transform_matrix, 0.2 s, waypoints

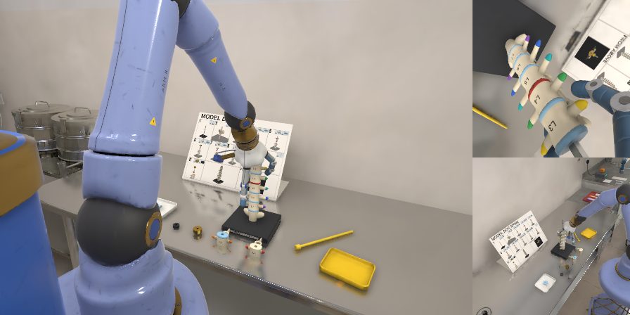R 528 -182 176, 53 -18 -83, 79 -26 56, 101, tips 0 -108 131, 29 17 146, -29 17 146. Base. Camera -270 -190 525, 93 8 -35, 10 -99 4
matrix: 0.319 0.785 0.530 0.528 0.948 -0.263 -0.181 -0.182 -0.003 0.560 -0.828 0.176; gripper: 0.101; thumb: 0.000 -0.108 0.131; index: 0.029 0.017 0.146; middle: -0.029 0.017 0.146
base: 0.000 0.000 0.000

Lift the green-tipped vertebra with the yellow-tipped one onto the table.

matrix: 0.318 0.786 0.530 0.529 0.948 -0.262 -0.181 -0.181 -0.003 0.560 -0.828 0.168; index: 0.029 0.017 0.147
